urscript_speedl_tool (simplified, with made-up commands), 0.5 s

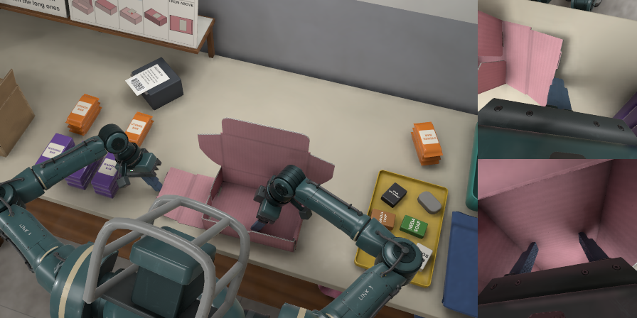R 20 1287 693, -33 94 10, -30 0 -96, 80. L -263 1282 779, 40 91 -13, -87 42 26, 0. Base. Camera 1305, -2 83 56, 100 3 0

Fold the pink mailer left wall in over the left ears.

right: speedl(in_tool([0.000, 0.000, 0.000, 0.00, 0.00, 0.00]), a=5)
right: rq_move(70)
left: speedl(in_tool([0.002, -0.106, -0.018, 0.27, -0.01, -0.01]), a=5)
left: rq_move(255)
set_base([0.000, 0.000, 0.000])
